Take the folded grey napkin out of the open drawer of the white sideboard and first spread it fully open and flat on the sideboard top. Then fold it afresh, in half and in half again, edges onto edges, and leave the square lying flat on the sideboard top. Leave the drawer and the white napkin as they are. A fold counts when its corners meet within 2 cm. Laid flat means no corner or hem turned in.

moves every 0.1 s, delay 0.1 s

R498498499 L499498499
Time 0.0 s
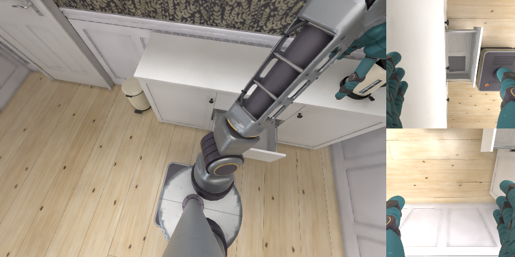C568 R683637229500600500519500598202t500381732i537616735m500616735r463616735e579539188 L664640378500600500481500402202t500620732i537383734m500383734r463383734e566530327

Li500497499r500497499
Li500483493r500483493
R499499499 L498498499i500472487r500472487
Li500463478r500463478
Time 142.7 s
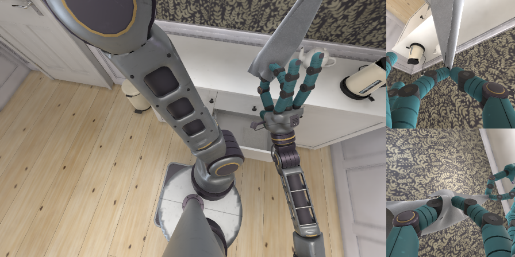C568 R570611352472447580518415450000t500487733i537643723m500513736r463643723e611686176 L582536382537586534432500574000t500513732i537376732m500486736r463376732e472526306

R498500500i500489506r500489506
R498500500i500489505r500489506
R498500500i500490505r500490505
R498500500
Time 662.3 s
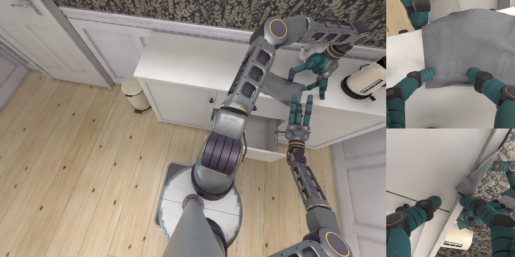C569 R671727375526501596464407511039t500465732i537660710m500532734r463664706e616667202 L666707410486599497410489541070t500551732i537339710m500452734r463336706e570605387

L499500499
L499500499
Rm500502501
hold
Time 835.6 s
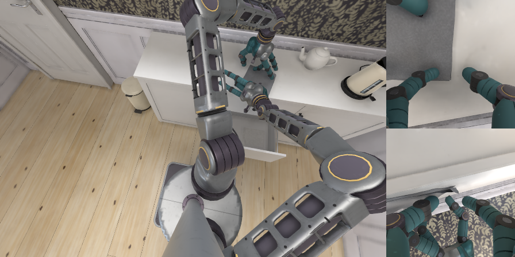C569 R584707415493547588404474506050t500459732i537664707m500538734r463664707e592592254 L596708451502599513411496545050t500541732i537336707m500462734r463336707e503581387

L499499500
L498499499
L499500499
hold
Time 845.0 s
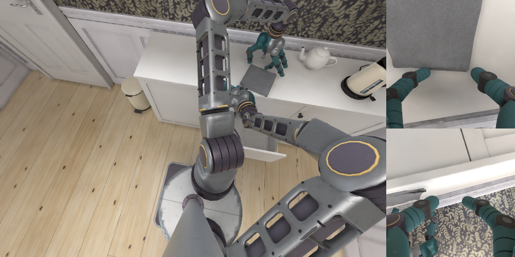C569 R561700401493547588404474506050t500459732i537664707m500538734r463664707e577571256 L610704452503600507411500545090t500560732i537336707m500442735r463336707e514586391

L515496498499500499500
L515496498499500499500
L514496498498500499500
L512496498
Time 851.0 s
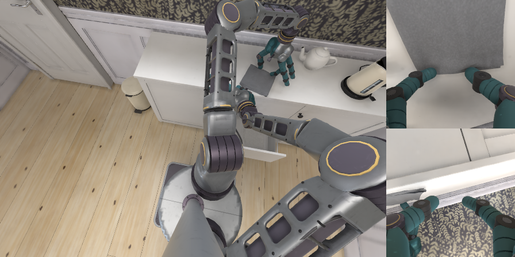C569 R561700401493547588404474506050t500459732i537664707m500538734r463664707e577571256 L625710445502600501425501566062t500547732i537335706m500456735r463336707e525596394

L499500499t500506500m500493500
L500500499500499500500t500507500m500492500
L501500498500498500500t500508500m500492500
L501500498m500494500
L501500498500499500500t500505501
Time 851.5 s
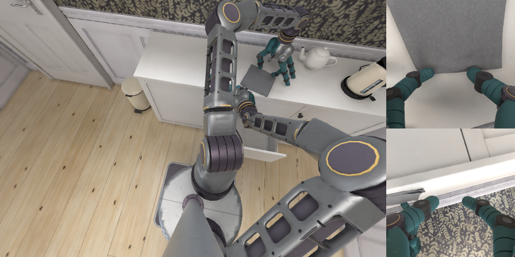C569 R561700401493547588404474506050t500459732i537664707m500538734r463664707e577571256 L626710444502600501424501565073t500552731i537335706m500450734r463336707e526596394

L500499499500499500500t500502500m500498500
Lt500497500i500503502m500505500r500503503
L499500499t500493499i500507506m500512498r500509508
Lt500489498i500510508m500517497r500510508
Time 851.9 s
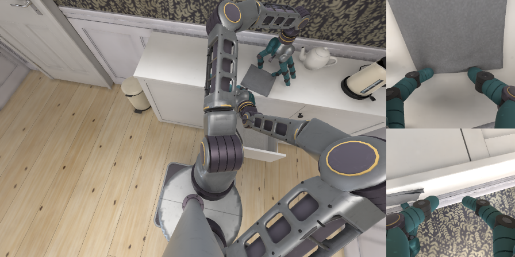C569 R561700401493547588404474506050t500459732i537664707m500538734r463664707e577571256 L626710444502600501423501564073t500552732i537338708m500451734r463337708e527596394

Lt500491499i500510508m500512498r500510508
Li500510508m500505500r500510508
Lt500496500i500510507m500500501r500510507
Lt500498501i500511507r500509506
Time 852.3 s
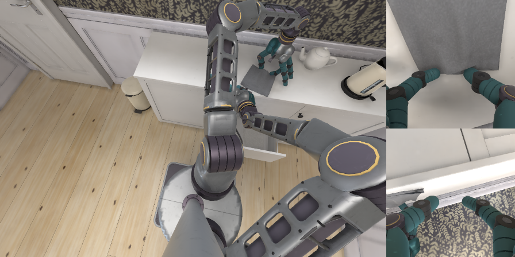C569 R561700401493547588404474506050t500459732i537664707m500538734r463664707e577571256 L626711444502600502423500564051t500543730i537349718m500464732r463350718e527596394

Li500508505m500498501r500501501
Lt500500501r500500499
Li500497498m500498501r500497497
L499499499i500492495r500491493
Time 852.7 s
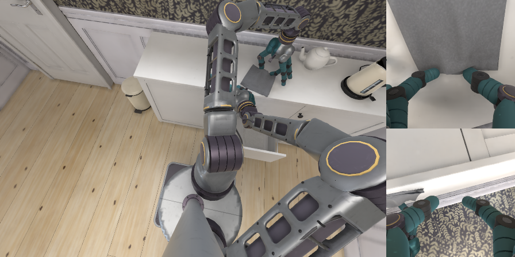C569 R561700401493547588404474506050t500459732i537664707m500538734r463664707e577571256 L626710444502600502423500564051t500542731i537359723m500463733r463356723e527596394

Li500490493m500498501r500484488
Li500491494r500484488
Li500493494m500489501r500495496
Li500493494r500496496
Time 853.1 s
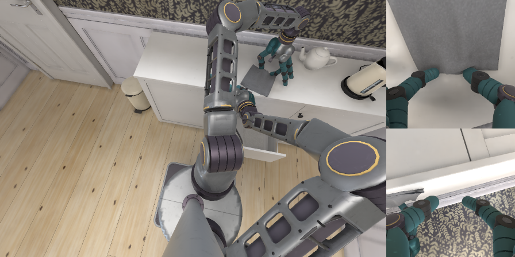C569 R561700401493547588404474506050t500459732i537664707m500538734r463664707e577571256 L626710444502600501423501564052t500542731i537348716m500462734r463345715e527596394

Li500494495m500490501r500496496
Li500491492m500490501r500496496
Lr500496496
Lr500495495
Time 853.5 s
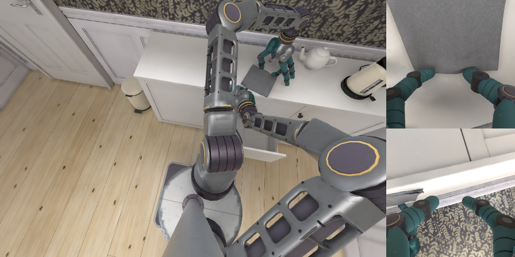C569 R561700401493547588404474506050t500459732i537664707m500538734r463664707e577571256 L626710444502600501423501564063t500542731i537339709m500451734r463341711e527596394

hold
hold
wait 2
L499500500
L500500502
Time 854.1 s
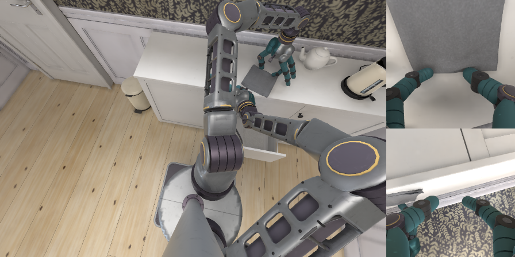C569 R561700401493547588404474506050t500459732i537664707m500538734r463664707e577571256 L626710444502600501423501564065t500542731i537336706m500449734r463337706e526596394

L500500504
L500500506
L500500507
L501500508
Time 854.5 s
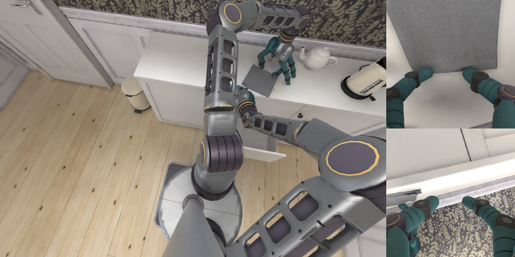C569 R561700401493547588404474506050t500459732i537664707m500538734r463664707e577571256 L626710446502600501424501564065t500541731i537336706m500448734r463337706e527597395

L501500509
L500500509
L500500508
L500500506
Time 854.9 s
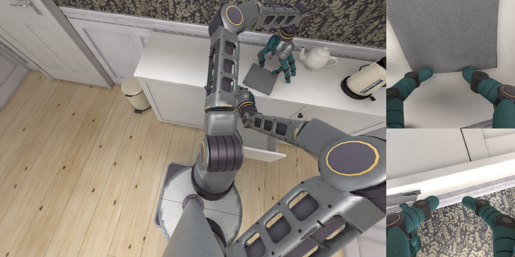C569 R561700401493547588404474506050t500459732i537664707m500538734r463664707e577571256 L627710450502600501424501564065t500541731i537336706m500448734r463337706e530599395

L500500504
L499500502
hold
hold
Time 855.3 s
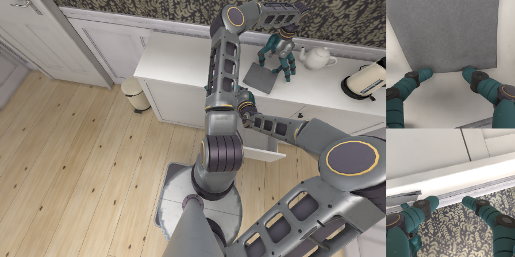C569 R561700401493547588404474506050t500459732i537664707m500538734r463664707e577571256 L628710452502600501423501564065t500541731i537336706m500447734r463337706e531600395

L499497500
L499494500
L499490499
L499486499
L499483499
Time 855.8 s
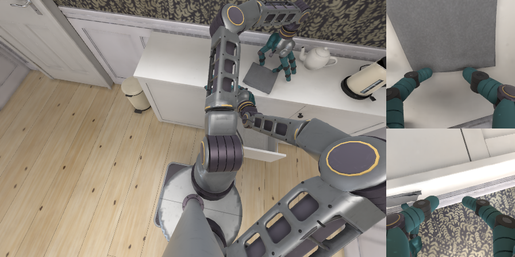C569 R561700401493547588404474506050t500459732i537664707m500538734r463664707e577571256 L627708452502600501423501564067t500542731i537336706m500446735r463337706e530599395

L499484499
L499488499
hold
L499497499
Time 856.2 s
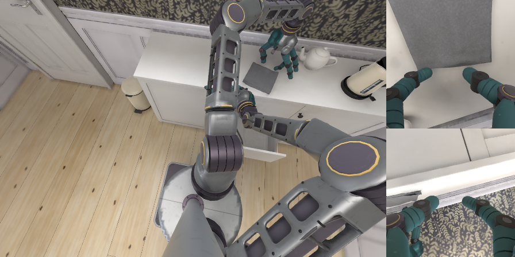C569 R561700401493547588404474506050t500459732i537664707m500538734r463664707e577571256 L628703452502600501423501564067t500542731i537336706m500446735r463337706e530596394

hold
L495496498500499500500
L490495496500497501500
L484493493501495501500
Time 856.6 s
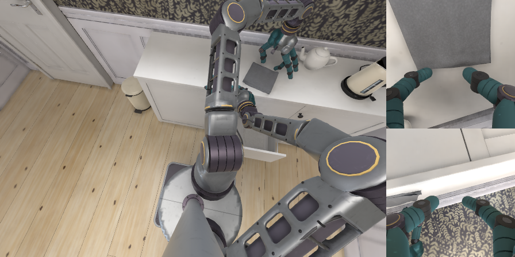C569 R561700401493547588404474506050t500459732i537664707m500538734r463664707e577571256 L626703451502600501423501563067t500542731i537336706m500446735r463337706e530596394

L479491491501493502500
L476489490500492503500
L476489490499492503500
L479491491499493502500
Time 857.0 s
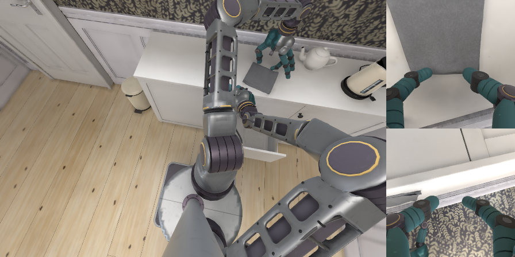C569 R561700401493547588404474506050t500459732i537664707m500538734r463664707e577571256 L618700448499600503416497555067t500542731i537336706m500446735r463337706e524589392

L482493493499494502500
L487494494499496502500
L492495496499498502500
L495496498499499501500
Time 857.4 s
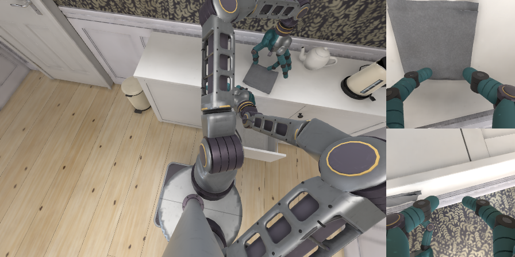C569 R561700401493547588404474506050t500459732i537664707m500538734r463664707e577571256 L612698445496600503412495548067t500542731i537336706m500446735r463337706e520584390

hold
hold
L498498499
hold
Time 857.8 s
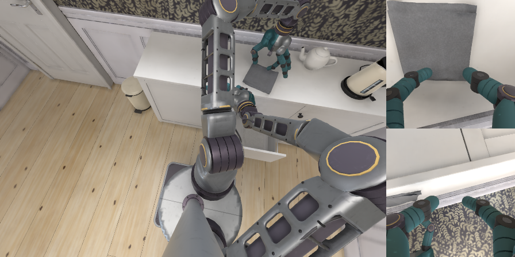C569 R561700401493547588404474506050t500459732i537664707m500538734r463664707e577571256 L611698445496600502412495547067t500542731i537336706m500446735r463337706e519583390

Lt500507503i500504503m500494501r500503503
Lt500528508i500516513m500482503r500516513
Lt500554506i500524517m500459503r500530521
Lt500565499i500534521m500455500r500534521
Lt500552494i500527515m500458497r500530516
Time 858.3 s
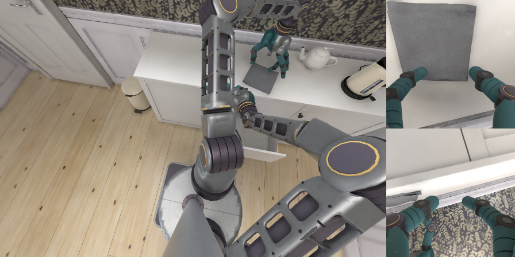C569 R561700401493547588404474506050t500459732i537664707m500538734r463664707e577571256 L611698445495600502412495547112t500566739i537350717m500426738r463351718e519583390

Li500523511m500476496r500520509
Lt500513496m500487497
Li500507503
Lt500504498r500501500
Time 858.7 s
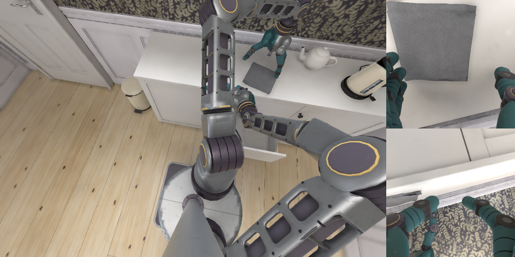C569 R561700401493547588404474506050t500459732i537664707m500538734r463664707e577571256 L611698445495600502412495547202t500616734i537381733m500385735r463382734e519583390

hold
L500500498
L501504496t500501500
L501509494
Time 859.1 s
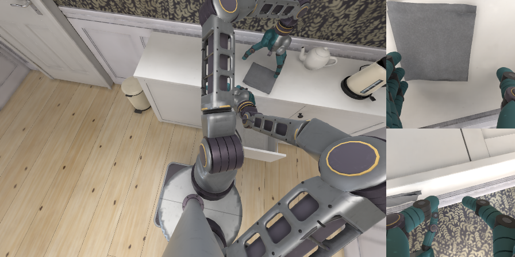C569 R561700401493547588404474506050t500459732i537664707m500538734r463664707e577571256 L611698445496600502412495547202t500619732i537383734m500383734r463383734e519584390

L501512494
L501512496
L500511498
L499509499
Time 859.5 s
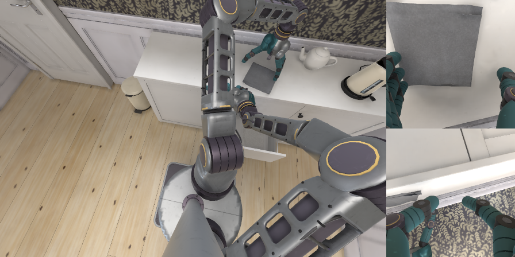C569 R561700401493547588404474506050t500459732i537664707m500538734r463664707e577571256 L612703443495600502412495547202t500620732i537383734m500383734r463383734e520586391

L498507499
L499504499
L499501499
L499499499
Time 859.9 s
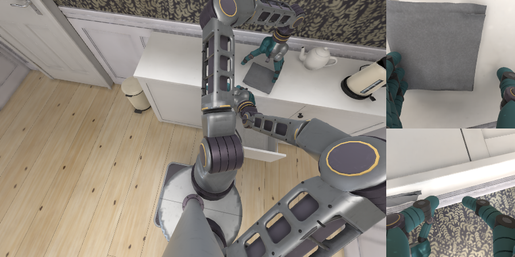C569 R561700401493547588404474506050t500459732i537664707m500538734r463664707e577571256 L612707443495600502412495547202t500620732i537383734m500383734r463383734e520588392

hold
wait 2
L499499499
hold
L499500499
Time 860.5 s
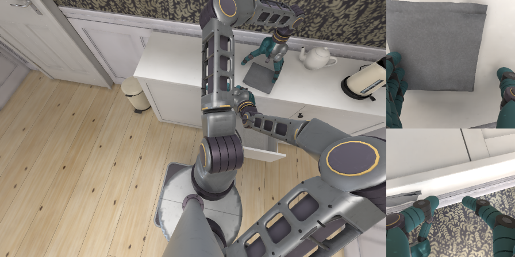C569 R561700401493547588404474506050t500459732i537664707m500538734r463664707e577571256 L612708443496600502412495547202t500620732i537383734m500383734r463383734e520588392

hold
L499500499
hold
L499500500
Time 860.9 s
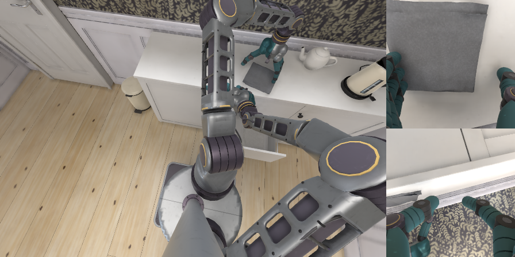C569 R561700401493547588404474506050t500459732i537664707m500538734r463664707e577571256 L612709443496600502412495547202t500620732i537383734m500383734r463383734e520588392

L499500500
L499501499
hold
L498500499
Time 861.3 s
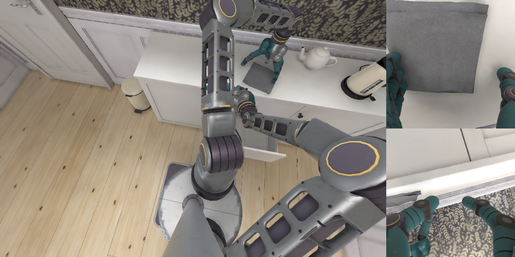C569 R561700401493547588404474506050t500459732i537664707m500538734r463664707e577571256 L612709443496600502412496547202t500620732i537383734m500383734r463383734e520589392

L498501499r500501501
hold
L499501499r500501501
hold
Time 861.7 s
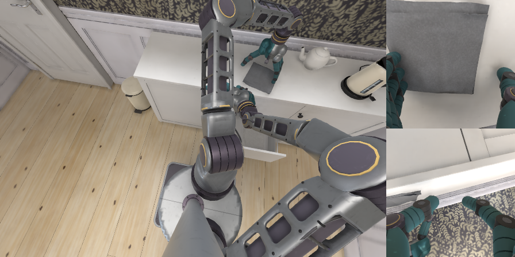C569 R561700401493547588404474506050t500459732i537664707m500538734r463664707e577571256 L612710443497600502412496547202t500620732i537383734m500383734r463383735e520589392

L498501499m500501500
hold
hold
Lm500500501
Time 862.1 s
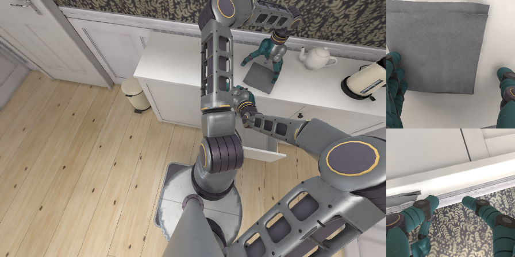C569 R561700401493547588404474506050t500459732i537664707m500538734r463664707e577571256 L612710443497600502412497547202t500620732i537383734m500383734r463383735e519590392

Li500501501
L499494499
L498486498
L497477495r500501500
L495473491
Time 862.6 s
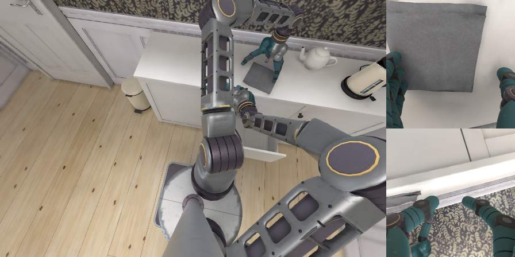C569 R561700401493547588404474506050t500459732i537664707m500538734r463664707e577571256 L612707443496600502412496547202t500620732i537384735m500383735r463383735e519588391

L490480483i500500499m500500499r500500499
L486491476
L484497472
L484498472i500499500r500499500
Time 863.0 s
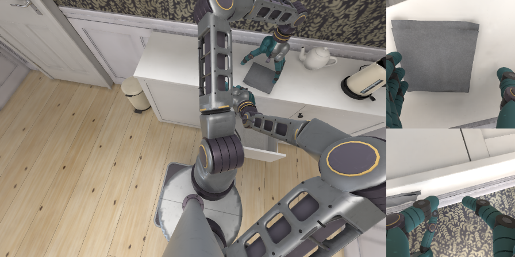C569 R561700401493547588404474506050t500459732i537664707m500538734r463664707e577571256 L608701435496600503412495547202t500620732i537384734m500384734r463384734e515580388

L484500472
L485504475
L490509483
L496514492
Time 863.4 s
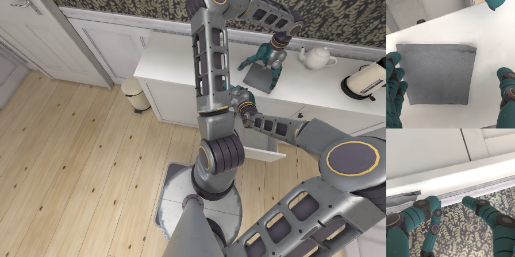C569 R561700401493546588404474506050t500459732i537664707m500538734r463664707e578571256 L602702424496600504412495547202t500620732i537383735m500383734r463383734e509573384

L498513498
L499508499
L498502499
hold
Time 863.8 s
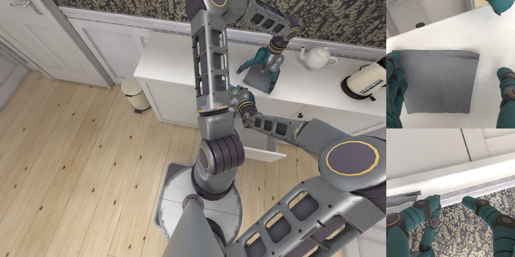C569 R561700401493547588404474506050t500459732i537664707m500538734r463664707e577571256 L602707423495600502412495547202t500620732i537383735m500383734r463383734e509576385

hold
hold
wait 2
L499499499
L499500499
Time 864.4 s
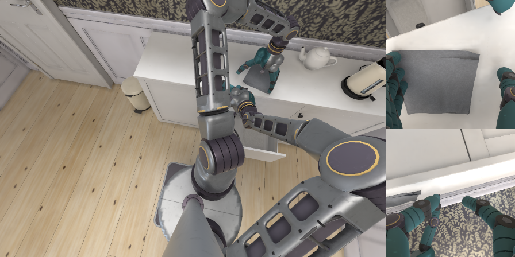C569 R561700401493547588404474506050t500459732i537664707m500538734r463664707e577571256 L601708423496600502412495547202t500620732i537383735m500383734r463383734e509576385

L499500499
L499499499
L499499499
L499500499
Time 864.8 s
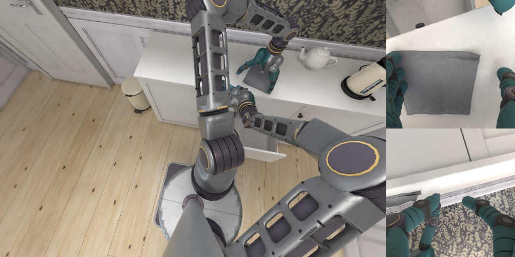C569 R561700401493547588404474506050t500459732i537664707m500538734r463664707e577571256 L601708423496600502412495547202t500620732i537383735m500383734r463383734e509576386

hold
L499500499
hold
L499500500
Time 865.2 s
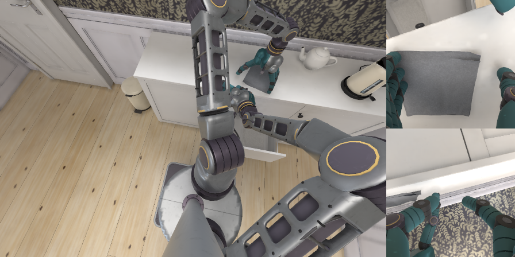C569 R561700401493547588404474506050t500459732i537664707m500538734r463664707e577571256 L602709423496600502412495547202t500620732i537383735m500383734r463383734e509577386

L499500500
L499501499
Lm500500501
hold
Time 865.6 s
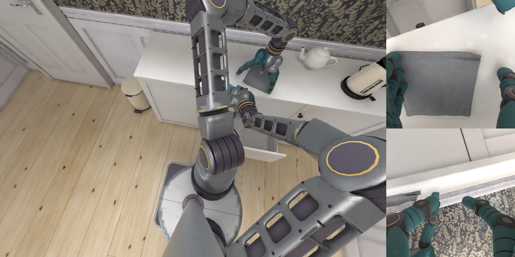C569 R561700401493547588404474506050t500459732i537664707m500538734r463664707e577571256 L602709423497600502412496548202t500620732i537383735m500383734r463383734e509577386

hold
hold
R499495494 L499493499m500501500
R500492488 L499485499
R501488481 L499475499
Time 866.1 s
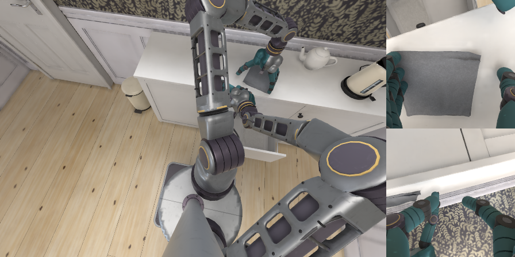C569 R561699400493547588404474506050t500459732i537664707m500538734r463664707e577570256 L602709423497600502412496548202t500620732i537383735m500383735r463383734e508577386

R500487476 L498468499
R500485475 L495465499
R500486475 L493466498
R500486475 L490468497
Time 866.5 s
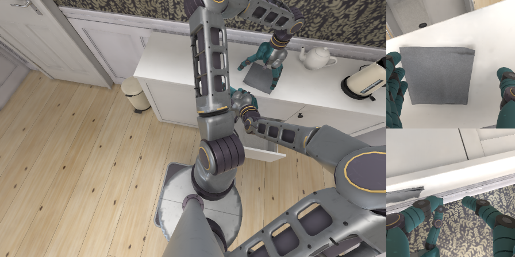C569 R562694392493546588404474507050t500459732i537664707m500538734r463664707e578564249 L601697423496600503412495548202t500620732i537383735m500384735r463383734e507570382

R500486475 L487469496
R500485476 L484469495
R501485476 L483471495
R500488479 L484476495
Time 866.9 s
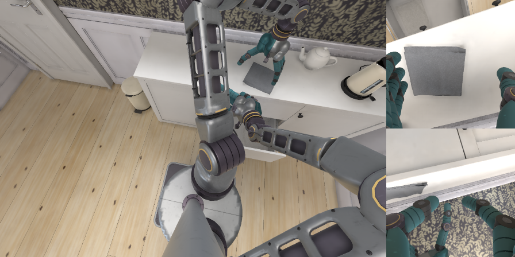C569 R563689381494547588404474507050t500459732i537664707m500538734r463664707e579557240 L597684422496600503412495548202t500620732i537383735m500384735r463383734e502562375

R500491483 L487481497
R500493490 L491486498
R499495493 L494490498
L496495499
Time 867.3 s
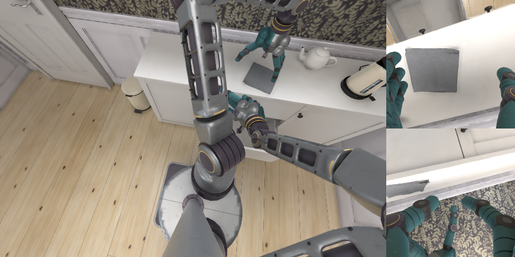C569 R564685374493547588404474507050t500459732i537664707m500538734r463664707e580553234 L592676421497600503412496548202t500620732i537383735m500384735r463383734e498557371

R499497498
hold
hold
hold
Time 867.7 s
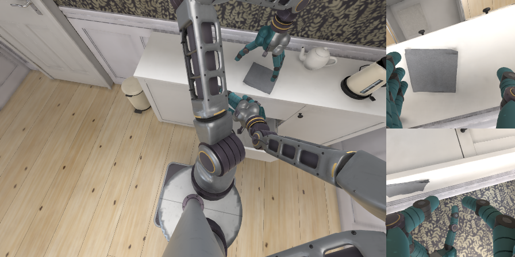C569 R564685373493547588404474506050t500459732i537664707m500538734r463664707e580553232 L591675421496600502412495547202t500620732i537383735m500384735r463383734e498556370

hold
L498498499
hold
hold
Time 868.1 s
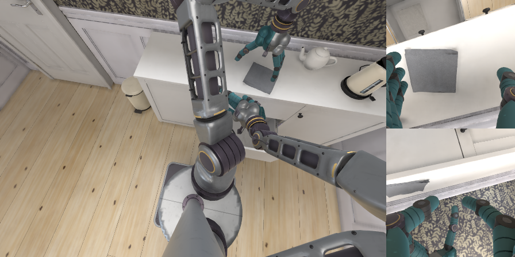C569 R564685373493547588404474506050t500459732i537664707m500538734r463664707e580553232 L591675420496600502412495547202t500620732i537383735m500384735r463383734e498556371

hold
hold
hold
